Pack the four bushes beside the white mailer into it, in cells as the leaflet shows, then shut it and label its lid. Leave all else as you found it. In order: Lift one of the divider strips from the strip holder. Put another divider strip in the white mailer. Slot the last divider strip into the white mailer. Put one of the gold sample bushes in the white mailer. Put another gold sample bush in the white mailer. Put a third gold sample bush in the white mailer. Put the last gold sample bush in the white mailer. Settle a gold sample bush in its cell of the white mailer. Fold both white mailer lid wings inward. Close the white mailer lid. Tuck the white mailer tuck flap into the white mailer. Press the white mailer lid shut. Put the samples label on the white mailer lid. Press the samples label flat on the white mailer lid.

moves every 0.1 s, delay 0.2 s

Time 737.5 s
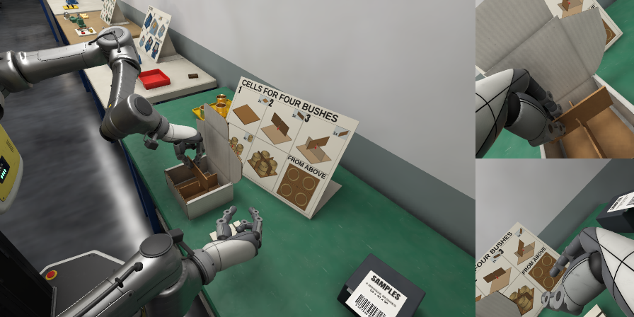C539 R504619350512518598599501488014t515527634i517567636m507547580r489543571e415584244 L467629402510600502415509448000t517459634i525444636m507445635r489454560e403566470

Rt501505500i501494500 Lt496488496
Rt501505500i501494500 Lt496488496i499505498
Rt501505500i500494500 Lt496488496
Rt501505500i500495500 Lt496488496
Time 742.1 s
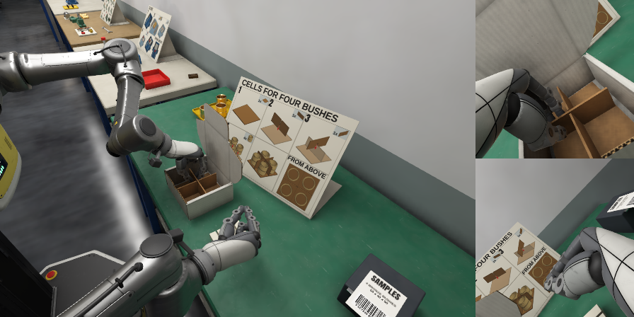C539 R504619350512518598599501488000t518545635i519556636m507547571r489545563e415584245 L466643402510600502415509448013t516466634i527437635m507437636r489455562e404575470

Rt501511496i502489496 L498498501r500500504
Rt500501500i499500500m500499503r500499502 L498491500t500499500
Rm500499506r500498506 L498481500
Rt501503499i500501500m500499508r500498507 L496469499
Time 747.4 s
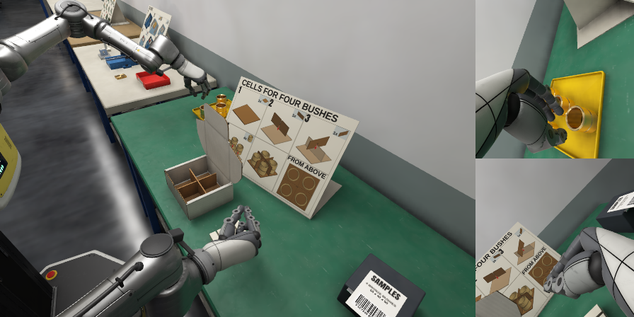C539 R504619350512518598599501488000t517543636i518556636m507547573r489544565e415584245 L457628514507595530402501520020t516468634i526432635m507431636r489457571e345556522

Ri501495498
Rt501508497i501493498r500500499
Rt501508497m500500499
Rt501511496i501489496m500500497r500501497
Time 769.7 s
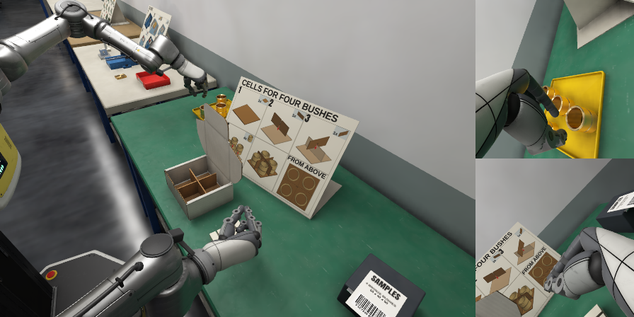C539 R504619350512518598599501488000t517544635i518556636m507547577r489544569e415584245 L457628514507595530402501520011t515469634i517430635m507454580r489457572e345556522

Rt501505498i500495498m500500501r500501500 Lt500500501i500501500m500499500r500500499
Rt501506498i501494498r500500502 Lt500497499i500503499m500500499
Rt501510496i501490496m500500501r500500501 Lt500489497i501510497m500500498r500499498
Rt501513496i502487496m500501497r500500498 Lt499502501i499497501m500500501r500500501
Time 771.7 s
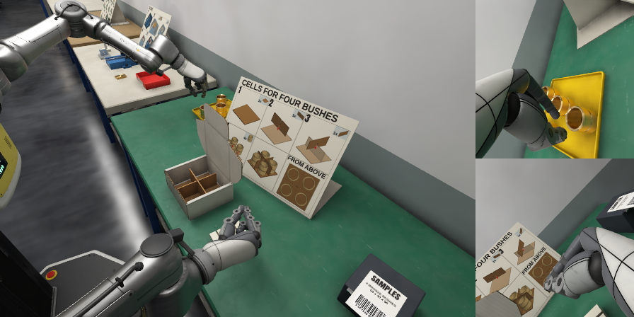C539 R504619350512518598599501488000t517544635i518554635m507547575r489544566e415584245 L457628514507595530402501520007t516466635i517433635m507453580r489457572e345556522

Rt501504499i500499500m500500504r500500504
Rt501511497i501491497m500500502r500500502
Rt501510497i501493498
Rt501511497i501491497m500500497r500500498
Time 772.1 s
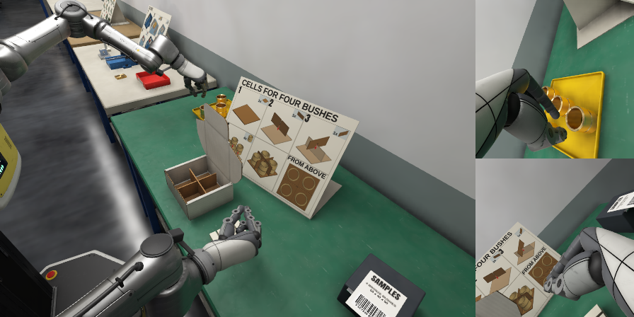C539 R504619350512518598599501488000t517543635i518556636m507547577r489544568e415584245 L457628514507595530402501520007t516466635i517433635m507453580r489457572e345556522

Rt501509497i501492497r500500498
Rt501508498i501493498
Rt500502499i500499500m500500501r500500501
Rm500500503r500500503
Rt501505498i501498499m500500504
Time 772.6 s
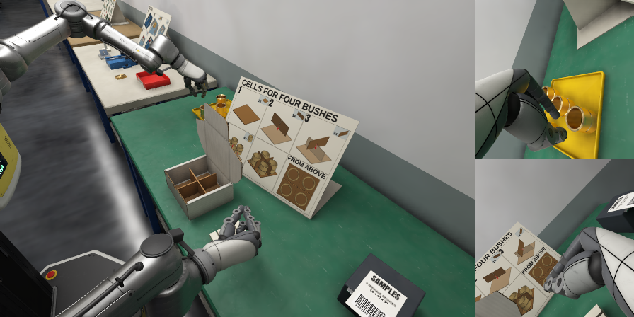C539 R504619350512518598599501488000t517543635i518555635m507547574r489544566e415584245 L457628514507595530402501520007t516466635i517433635m507453580r489457572e345556522

Rt502512496i502490497m500500501r500500501
Rt501511497i501492497m500500497r500500497
Rt501504499i499500500m500500499r500500499
Rt502513496i502489496m500500499r500500499
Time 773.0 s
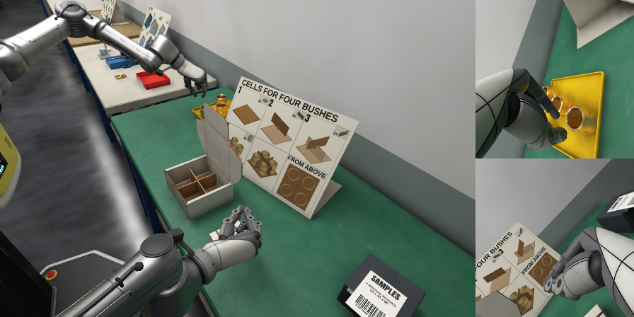C539 R504619350512518598599501488000t517543635i519555635m507547578r489544569e415584245 L457628514507595530402501520007t516466635i517433635m507453580r489457572e345556522

Rt501513496m500500498r500501498
Rt501512496i502489496m500500497r500500497
Rt501510497m500500497r500500497
Rt501509497i501490497m500501498r500500498
Rt501511496i501489496r500501499
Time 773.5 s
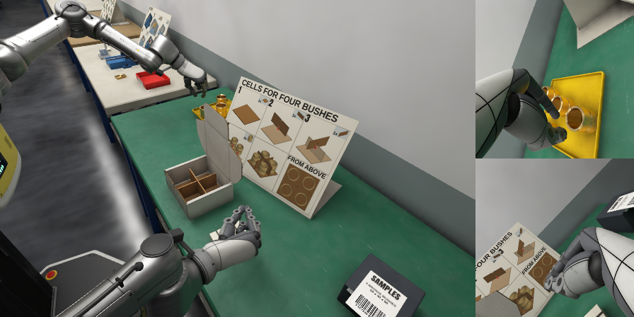C539 R504619350512518598599501488000t518545635i519556636m507547574r489545565e415584245 L457628514507595530402501520007t516466635i517433635m507453580r489457572e345556522

Rt501511496m500500499r500501499
Rt501510497i501490497m500500499
Rt501511496i502489496
Rt501511496
Rt501510497i502490497
Rt501512496i502488496
Rt501512496m500500499r500500499
Rt501509497i501491497
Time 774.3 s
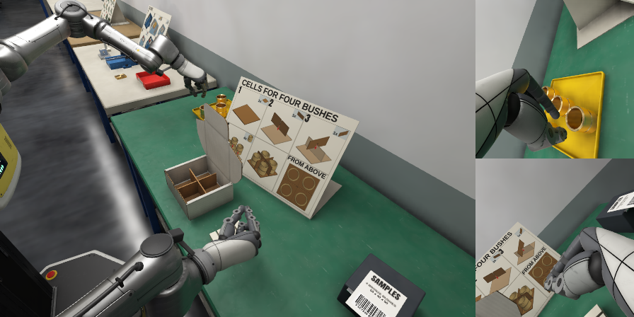C539 R504619350512518598599501488000t518545635i518556636m507548571r489545563e415584245 L457628514507595530402501520007t516466635i517433635m507453580r489457572e345556522

Rt501508498i501493498m500500501r500500501
Rt501507498m500500503r500499503
Rt501507498i501494498m500499504r500499504
Rt501508498i501493498m500499503
Rt501508497m500500502
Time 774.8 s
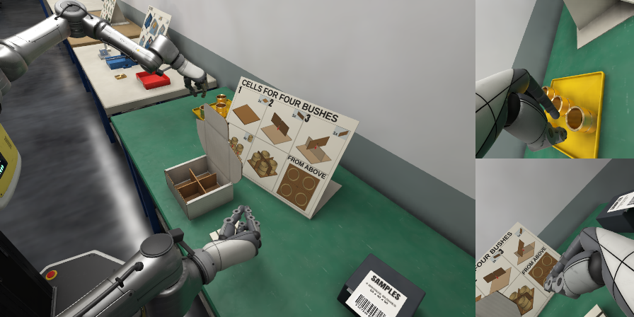C539 R504619350512518598599501488000t517544635i518556636m507548572r489545564e415584245 L457628514507595530402501520007t516466635i517433635m507453580r489457572e345556522

Rt501509497i501492497
Rt501507498i501493498
Rt501510497i501490497
Rt501511496i501489496m500500498r500500498
Rt501508497i501492497r500500499
Rt501508497i502492497m500500499
Rt501512496i502488496m500500499r500500499
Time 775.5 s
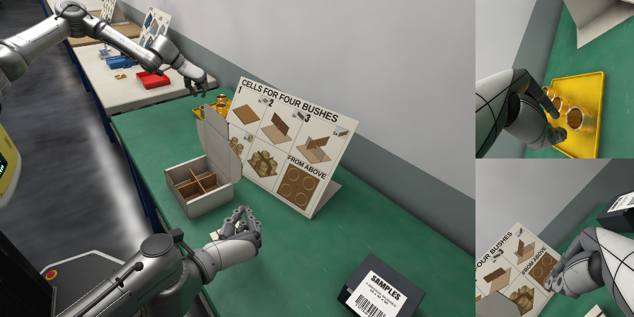C539 R504619350512518598599501488000t518545635i518556636m507547575r489544566e415584245 L457628514507595530402501520007t516466635i517433635m507453580r489457572e345556522

Rt502515495i503485495m500500498r500501498
Rt501514495i502485495m500500497r500501497 L499506501
Rt501510497i501490497m500501497 L499515501
Rt500504499i499497499m500500501r500500501 L498522501
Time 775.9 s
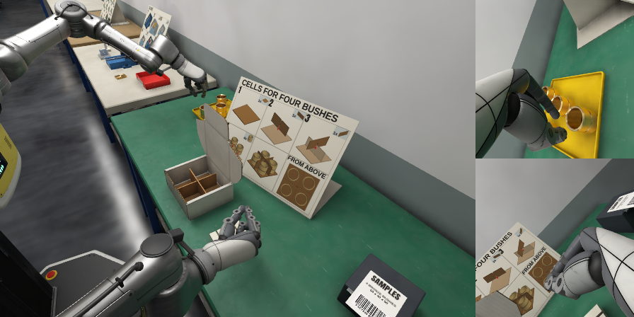C539 R504619350512518598599501488000t518545635i519556636m507547573r489545564e415584245 L457628514507595530402501520007t516466635i517433635m507453580r489457572e345556522

Rm500499505r500499504 L498523501499500500500e505512500
Rt501509497i501492497m500499505r500499504 L498520501e505510500
Rt501509497 L498516500e505509500
Rt501510497i502491497m500501500 L498513500
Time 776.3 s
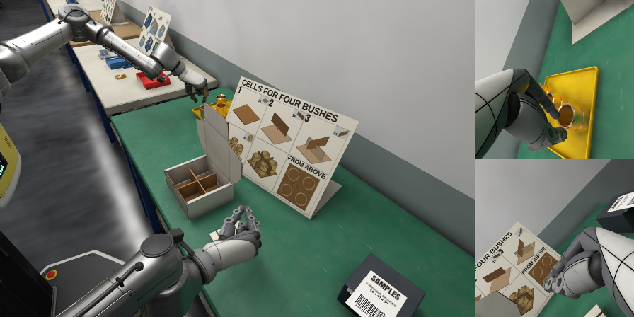C539 R504619350512518598599501488000t517544635i518556636m507548571r489545563e415584245 L457634514507595529402501520007t516466635i517433635m507453580r489457572e346561522

Rt501512496i502488496m500501498r500500498 L498513500
Rt501513496i502487496m500500497r500500497 L499508500
Rt501509497i501490497m500500497
Rt501508497i501492497m500500499r500501499
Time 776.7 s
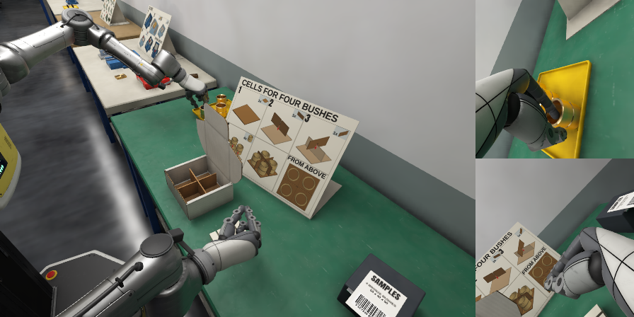C539 R504619350512518598599501488000t518545635i518557636m507548574r489544566e415584245 L456642514507595529402501520007t516466635i517433635m507453580r489457572e347564523

Rt501508498m500500501r500500501
Rt500502499i500499500m500500503r500500503
Ri500501500m500499505r500499505
Rm500500505r500499505
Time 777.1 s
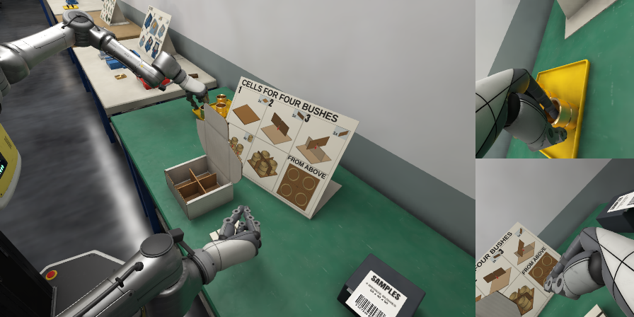C539 R504619350512518598599501488000t517543635i518554635m507548572r489545564e415584245 L456643514507595529402501520007t516466635i517433635m507453580r489457572e347565523

Rt501509498i501495499
Rt501504499i500500501m500500502
Rt501505499i500498500r500500501
Rt501510497i501491497m500500499r500500499
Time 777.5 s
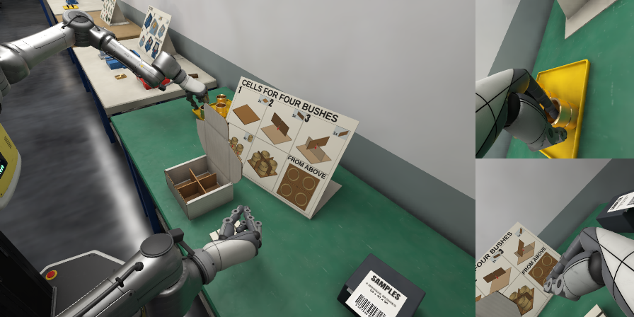C539 R504619350512518598599501488000t517542635i518555635m507547578r490544570e415584245 L456643514507595529402501520007t516466635i517433635m507453580r489457572e347565523

Rt501511496i501489496m500500497r500500497
Rt501512496i502489496m500500497
Rt501511496m500500497r500500497
Rt501513496i502488496m500500497r500500497 Lt500498500i500501500
Rt501513495i502487495m500500497r500500497 Lt501494500i501504500
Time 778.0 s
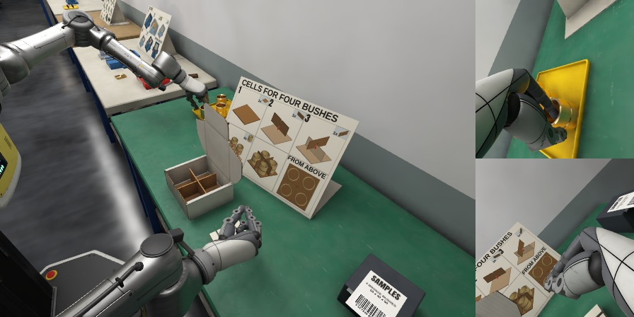C539 R504619350512518598599501488000t518545635i518556636m507547576r490544567e415584245 L456643514507595529402501520007t516466635i517433635m507453580r489457572e347565523

Rt501512496i502488496m500500497r500501497 Lt501494500i501505500
Rt501509497i502491497m500501497 Lt501494500i500505500
Rt501511496i502489496r499502499 Lt501495500i500505500
Rt501508498i501493498m500501500 Lt501495500i500505500
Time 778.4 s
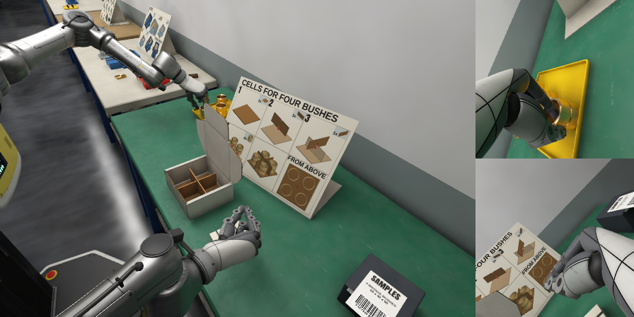C539 R504619350512518598599501488000t518545635i518556636m507547573r490544564e415584245 L456643514507595529402501520001t516462635i517436635m507453580r489457572e347565523

Rt500502499i499500500m500499504r500500503 Lt500499500i500505500
Rm500499506r500498505 L499492500t500497499
Rt501507498i501496499m500499506r500498506 L499482500501500500500t502485494i503514494m500500498r500500498
Rt501515495i502487495m500500501r500500501 L497475489t503474488i505525487m500500496r500500497
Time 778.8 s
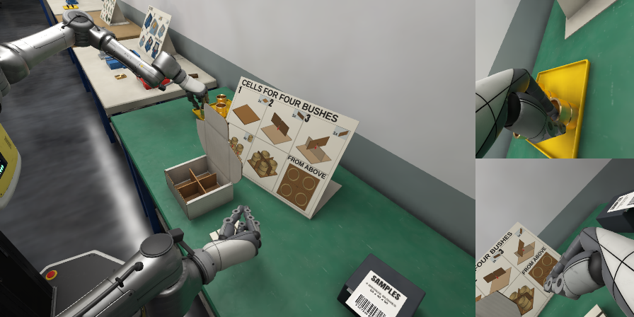C539 R504619350512518598599501488000t517543635i518554635m507548571r489546563e415584245 L456643514507595529402501520000t517458635i517440636m507453580r489457572e347565523

Rt502515495m500500497r500501497 L495473472t504470486i506528485r500500497
Rt501513496i502489496r500500497 L494479457t503474488m500500497r500500497
Rt501514495i502487495m500500497r500501497 L494485450t503473487i505526486m500500497r500500497
Rt501514495m500500497r500501497 L493489447t503473487m500500497r500500497e514494493
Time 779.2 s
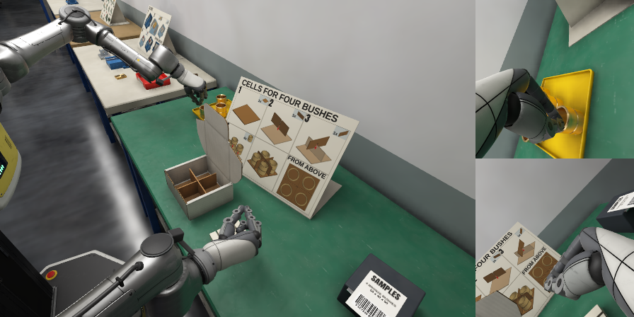C539 R504619350512518598599501488000t517544635i518555636m507547575r489544567e415584245 L456634509507595530402501520000t518453633i518445634m507453577r489457569e346560522

Rt501513496i502488496m500500497 L493490446t503474487m500500497r500500497e517493492
Rt501513496m500501497r500501498 L493490445t503474487m500500497r500499497e520495491
R498498500t501511496i502489496 L493489445t503474487m500500497r500499497e523496489
Rt501507498i501493498m500501500r500500501 L493490445t503474487m500500497r500499497e526496487
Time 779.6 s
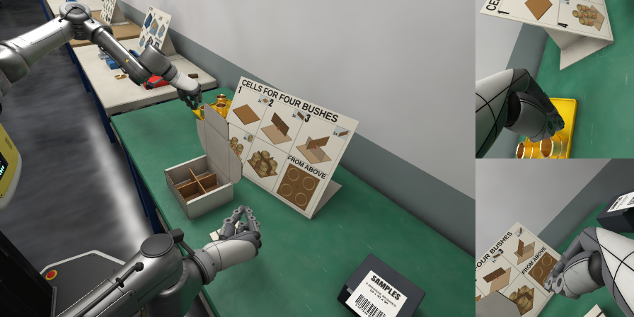C539 R504619350512518598599501488000t518545635i518556636m507547571r489545563e415584245 L453629487507595530402501520000t518452633i518445635m507453573r489457565e350558520

Rt500502499i500499500m500499504r500499503 L493489445t503474487m500500497r500499498e528495484
Rm500499507r500498506 L493488444t503474487m500499498r500499498e530493482
Rt501507498i501496499m500499507r500498506 L493489445t503475487m500499498r500498499e532493479
Rt502513496i502489496m500500502r500499502 L494489446t503475487e533492476
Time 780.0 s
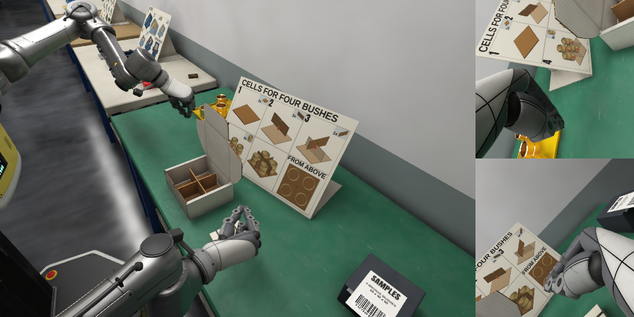C539 R504619350512518598599501488000t517543635i518555636m507548571r489546563e415584245 L451625464508595530402501520000t518451633i518445635m507453569r489455561e360556515

Rt502513496m500500497r500501497 L494491446t503475487e534493473
Rt501511497i501490497r500500497 L498491446t503474487e535493469
Rt501512496i501489496m500500497r500501497 L504491446t503475487e537494464
Rt501509497i502491497m500501497r500501498 L513494448t503475487e538497460
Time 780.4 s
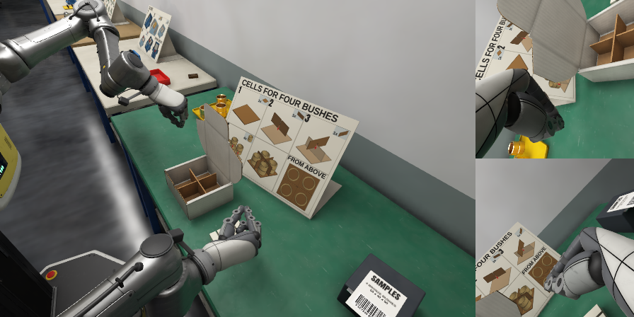C539 R504619350512518598599501488000t517545635i518556636m507547575r489544567e415584245 L449621441507595530402501520000t518451633i518445635m507452568r489453560e374552505

Rt500502499i500499500m500501500r500501500 L521496449t503475487e537499457
Rm500500504r500499504 L528499454t503474487e534502456
Rm500499506r500498505 L533500457t503475487e531505456
Rt502513496i502490496m500499503r500499503 L536501459t502475487e528508456
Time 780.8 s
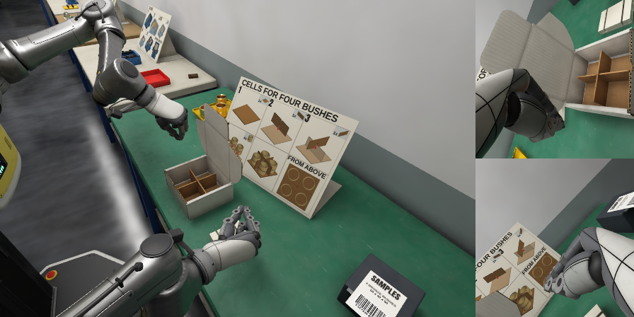C539 R504619350512518598599501488000t517543635i518555635m507548572r489545564e415584245 L454618419507595530402501520000t518451633i518445635m507452567r489453560e389550489

Rt502514496i502488496m500500498r500501498 L537502460t502475487e526510454
Rt501508498i501495498r500500497 L533502465t503475487e521510459
Rt501503499i500501500m500501500r500500499 L526500472t503475487e515508466
Rm500500503r500499503 L516500484t502475487
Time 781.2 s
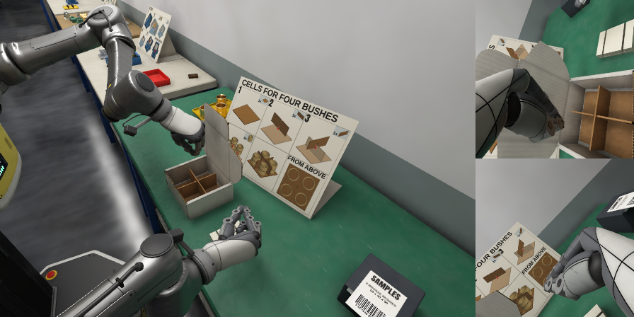C539 R504619350512518598599501488000t517543635i518554635m507547576r489544568e415584245 L469619401506595530402500520000t518451633i518445635m507452567r489453560e401552470

Rm500500504r500500504 L506499495t502475487
Rm500500503 Lt502475487
Rm500500502r500500502 Lt502475487
Rm500500502 Lt502475487
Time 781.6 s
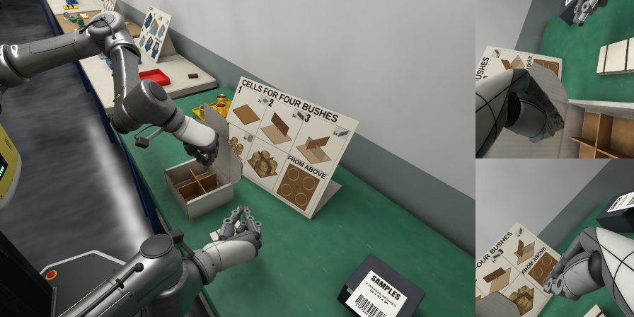C539 R504619350512518598599501488000t517542635i518554635m507547577r489544569e416584245 L477620392506595530402500520000t518451633i518445635m507452567r489453560e405554460

Lt502475487
Rr500500501 Lt502475487
Lt502475487
Lt502475487
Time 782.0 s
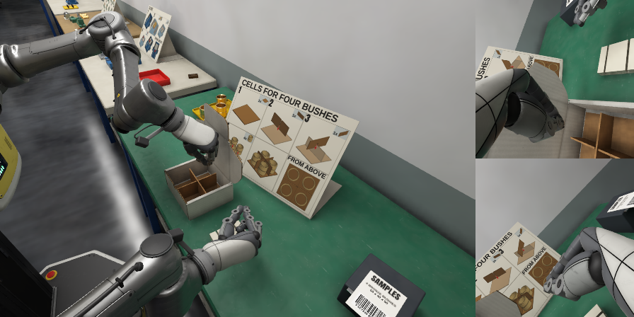C539 R504619350512518598599501488000t517542635i518554635m507547580r489544571e415584245 L477620393507595530402501520000t518451633i518445635m507452567r489453560e405554460

Lt502475487
Lt502475487
Lt502475487
Lt502475487
Lt502475487
Lt502475487
Lt502475487
Lt502475487
Lt502475487
Lt502475487
Lt502475487
Lt502475487
Lt502475487
Lt502475487
Lt502475487
Lt502475487
Lt502475487
Lt502475487
Lt502475487
Lt502475487
Lt502475487
Lt502475487
Lt502475487
Lt502475487
Lt502475487
Lt502475487
Lt502475487
Lt502475487
Lt502475487
Lt502475487
Lt502475487
Lt502475487
Lt502475487
Lt502475487
Lt502475487
Lt502475487
Lt502475487
Lt502475487
Lt502475487
Lt502475487
Lt502475487
Lt502475487
Lt502475487
Lt502475487
Lt502475487
Lt502475487
Lt502475487
Lt502475487
Lt502475487
Lt502475487
Lt502475487
Lt502475487
Lt502475487
Lt502475487
Lt502475487
Lt502475487
Lt502475487
Lt502475487
Lt502475487
Lt502475487
Lt502475487
Lt502475487
Lt502475487
Lt502475487
Lt502475487
Lt502475487
Lt502475487
Lt502475487
Lt502475487
Lt502475487
Lt502475487
Lt502475487
Lt502475487
Lt502475487
Lt502475487
Lt502475487
Lt502475487
Lt502475487
Lt502475487
Lt502475487
Lt502475487
Lt502475487
Lt502475487
Lt502475487
Lt502475487
Lt502475487
Lt502475487
Lt502475487
Lt502475487
Lt502475487
Lt502475487
Lt502475487
Lt502475487
Lt502475487
Lt502475487
Lt502475487
Lt502475487
Lt502475487
Lt502475487
L494499505t502477489i504525487m500500501
L485500515t500490495i502512494m500502503r500502504
L475502526t498508500i499495499m500500506r500501507
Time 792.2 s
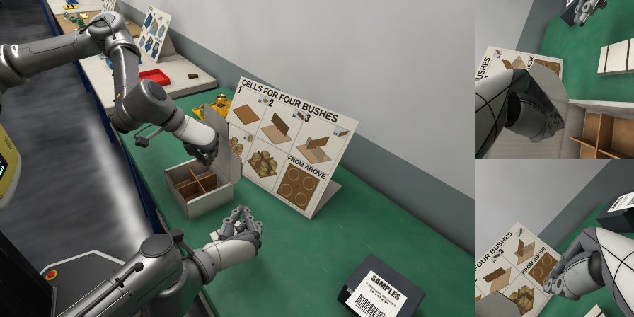C539 R504619350512518598599501488000t517542635i518554635m507547580r489544571e415584245 L477620393507595530402501520000t518451633i518445635m507452568r489453560e405554461

L466503536t498515502i498488501m500501507r500502509e483497538
L462503541r500502507e479497543
L460503543m500500502e476499544
L462505544m500500502e473500543
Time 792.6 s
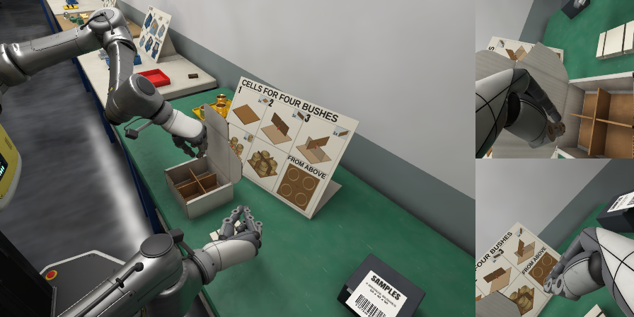C539 R504619350512518598599501488000t517542635i518554635m507547580r489544571e415584245 L466621404508595530402502520000t517461634i517437635m507453575r489455569e400554472

L467506546t500501500m500500502e470502542
L474505549m500500502e467503541
L482504553m500500502e464503539
L490505555m500500502e463504536
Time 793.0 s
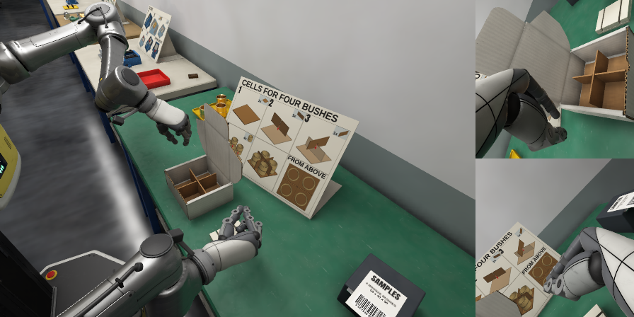C539 R504619350512518598599501488000t517542635i518554635m507547580r489544571e415584245 L452623423508595529402502521007t516466635i517433636m507453577r489457571e389553491

L497506556m500500502e465505532
L502505556e467505527
L504506556e468505524
L505506556e470505520
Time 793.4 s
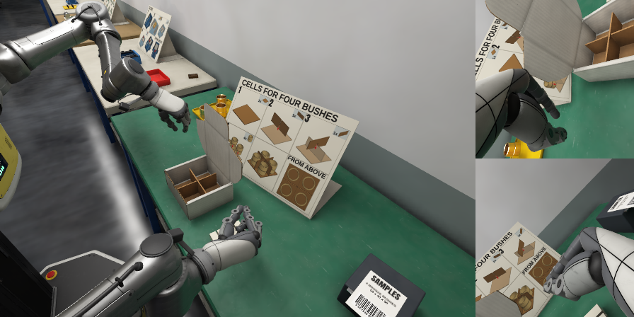C539 R504619350512518598599501488000t517542635i518555635m507547580r489544571e415584245 L449625446507595530402501520007t516466634i517432636m507453579r489457571e373555507

L505505556e471503518
L505504556e474503515
L505505557e476503513
L505505557e479503510
